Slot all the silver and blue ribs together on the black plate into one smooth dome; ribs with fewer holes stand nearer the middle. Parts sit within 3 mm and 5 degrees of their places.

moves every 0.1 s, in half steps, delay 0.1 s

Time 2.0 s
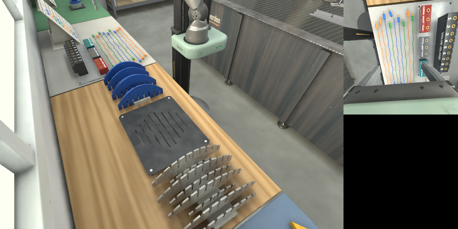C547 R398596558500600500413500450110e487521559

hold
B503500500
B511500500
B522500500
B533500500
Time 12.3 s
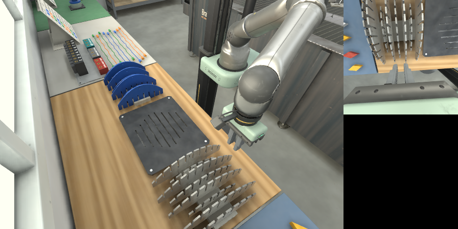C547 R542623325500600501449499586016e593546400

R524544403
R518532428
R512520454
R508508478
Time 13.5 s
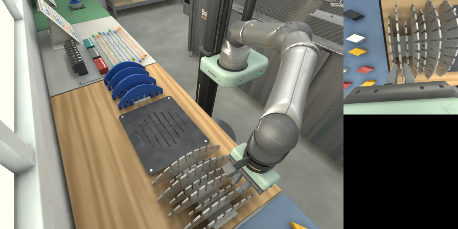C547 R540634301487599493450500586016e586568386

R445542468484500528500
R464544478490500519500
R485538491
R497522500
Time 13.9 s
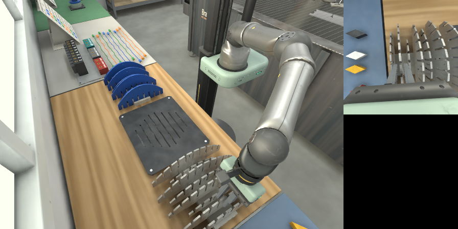C547 R530643295471594483450500586016e588574384

R498510501498500501484
hold
hold
hold
R500498500
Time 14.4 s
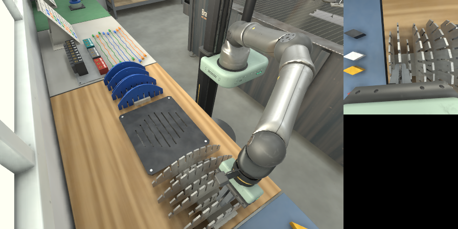C547 R530645295471594483450500586005e589575384

R500486500
R500468500
R500436500
R500408500
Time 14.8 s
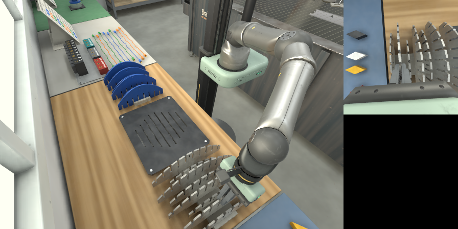C547 R530640295471594483450500586005e589573385

R498386501500498500500e489464512
R495382507500496500500
R485404526500486500500
R468432549498472501500
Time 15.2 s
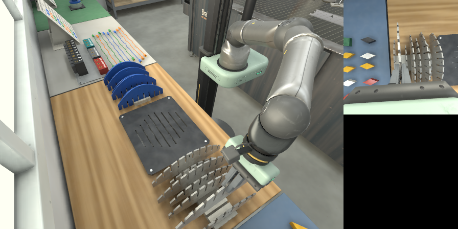C547 R529616296471594482447500585005e586565387

R453466575498458501500
R444494593500450500500
R441506601503448500500
R441506601503446500500e457428558
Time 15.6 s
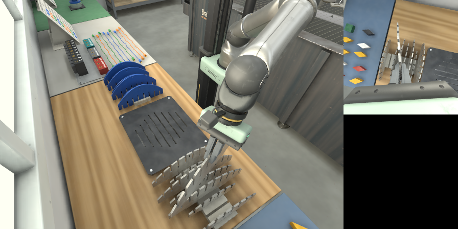C547 R518611314479594472422501562005e587546399

R439506599500446500500e446438557
R439506599500446500500
R440506601501446502500
R441506601501446502500
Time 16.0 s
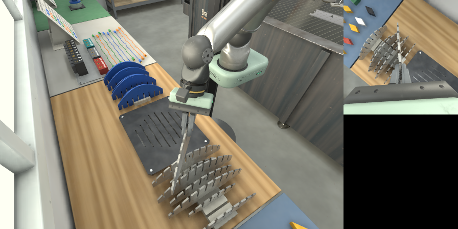C547 R504613336492594466403500524005e575531412

R440506604500444500500
R440506604500444500500
R439508602500446500500e439496527
R442512600500448500500
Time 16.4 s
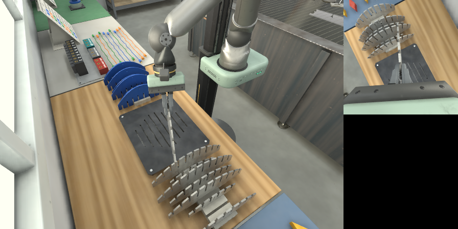C547 R491615359506594466402500482005e559525423

R449532589501454502500
R456554572501462502500
R475584542500478500500
R490598516500492500500
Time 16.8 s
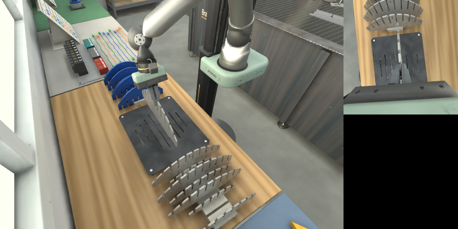C547 R481622375516594470412500453005e546528425

R500580503
R500550500
R501522502
hold
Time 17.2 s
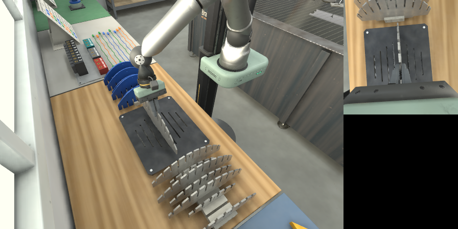C547 R479641377517594470414500449005e539534421

hold
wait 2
R500506500
R503514500e500508490
R503516500
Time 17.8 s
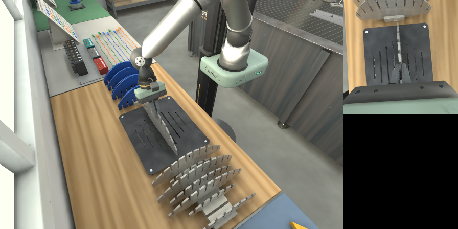C547 R480642377517594470414500450005e539534420

R500514500
R500508500
R502506499
hold
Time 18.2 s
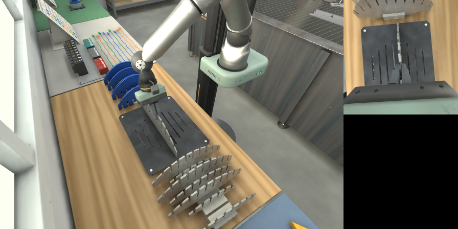C547 R480644377517594471414500450005e539536419

hold
R500502500499500498511
hold
hold
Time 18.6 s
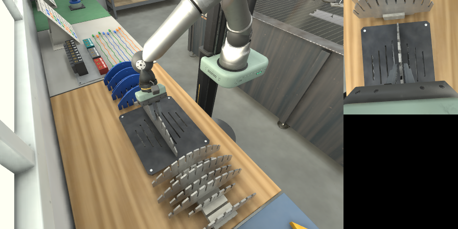C547 R480645377517594470414500450016e539536419

R500500500500500500500
R500498500
R500482500
R502462499500502500500
R506442492502506499500
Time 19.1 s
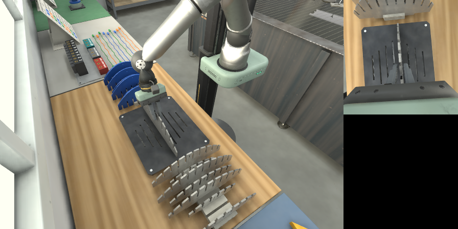C547 R480643377517594470414500450016e539535419

R512432480504514499500
R522448461507530499500
R535476442510544497500
R541496433512550495500
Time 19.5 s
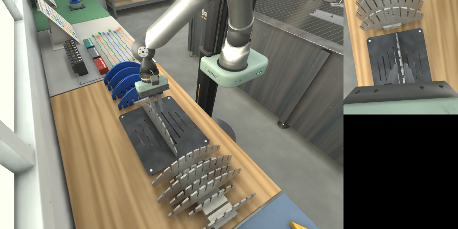C547 R483630373514595471408502461016e546530421

R541504433515552496500e554516456
R542504432513554497500e556522451
R544506430513554497500e553526454
R542506434512554495500e550532454
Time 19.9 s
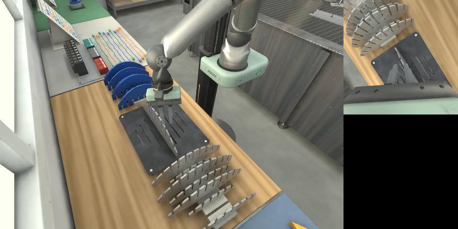C547 R492630358506597477400506501016e558533412

R542506434512554495500
R545504432513552497500
R543502433513552497500
R543504433512554495500
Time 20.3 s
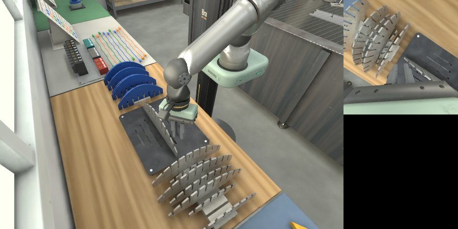C547 R502631343501599485409507542016e569541402

R543504433512554495500
R543502436512552495500
R540502441510548497500
R528502456509536498500
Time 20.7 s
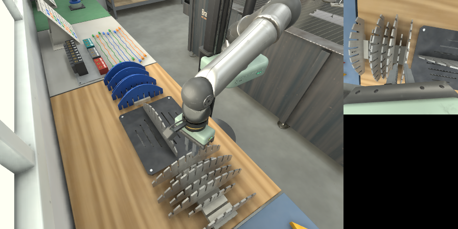C547 R512632328499600495434503575016e574553393

R518502472506522498500
R508500488502510499500
hold
hold
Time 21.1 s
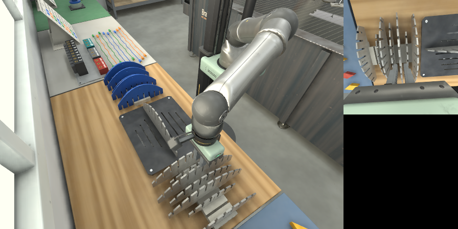C547 R516632321500600500449500586016e574559390

hold
R500512500e503510495
R499524498
R499542498
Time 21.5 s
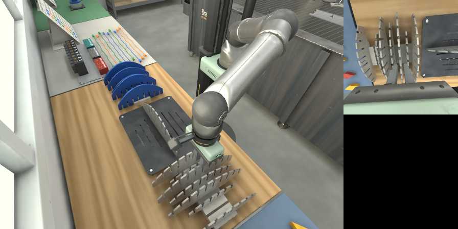C547 R517634321500600500449500586016e575560389

R499554498
R500546500
R500530500
R500516500500502500500
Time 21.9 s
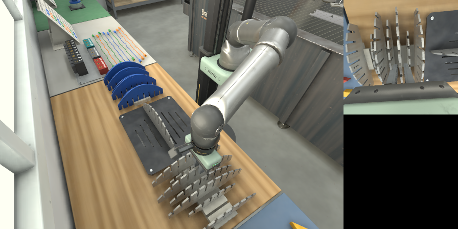C547 R516644321500600500449500586016e575564387

R500506500500502500484
R500500500
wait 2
R500496500
R500484500
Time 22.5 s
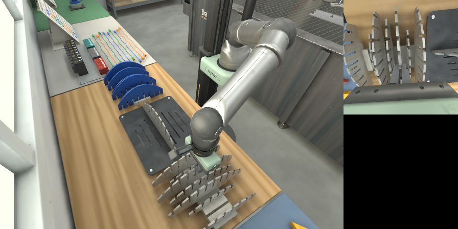C547 R516645321500600500450500587005e574565387

R500464500
R500434500
R498406501
R497384503500498500500e494464518
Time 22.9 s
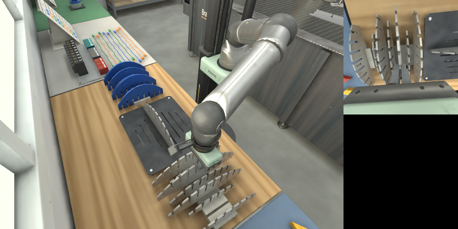C547 R517637321500600500450500587005e574562389

R496380508500494500500e492464519
R489404527500478500500
R475434552500462500500
R467466566500452500500
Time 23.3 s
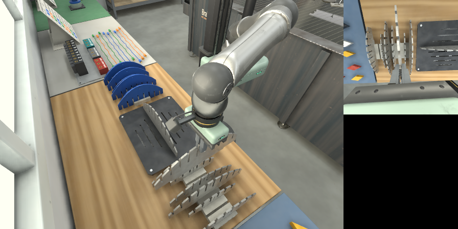C547 R515613324500600500443500582005e573553393

R464486573500448500500
R463496577500446500500
R463498577500444500500
R463498577500444500500e491462536
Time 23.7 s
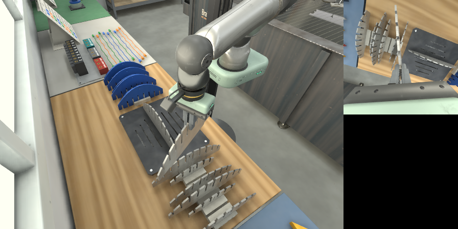C547 R507609340500600500415500553005e572541402

R461496576500444500500
R463496575501446502500
R463496577501446502500
R463498577500444500500
